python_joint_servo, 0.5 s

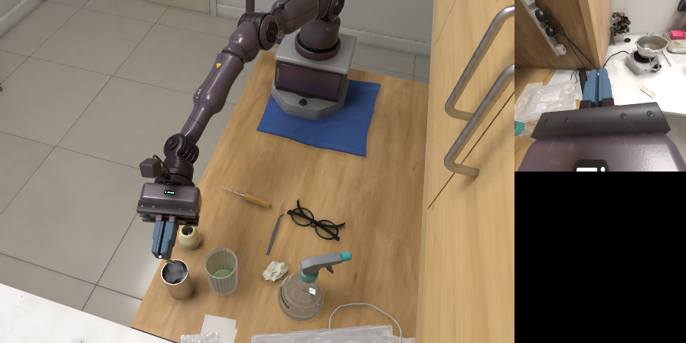R joints 21 72 17 39 -85 -24 -121, 738 -115 275, 96 22 -16, 22 -97 4, 2. Camera 950 95 845, -57 -16 -81, -29 96 2
arm.servo_j([0.367, 1.264, 0.303, 0.680, -1.476, -0.416, -2.111])
arm.gripper.move(0.002)

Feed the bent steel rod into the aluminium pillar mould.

arm.servo_j([0.394, 1.353, 0.446, 0.628, -1.268, -0.410, -2.401])
arm.gripper.move(0.000)
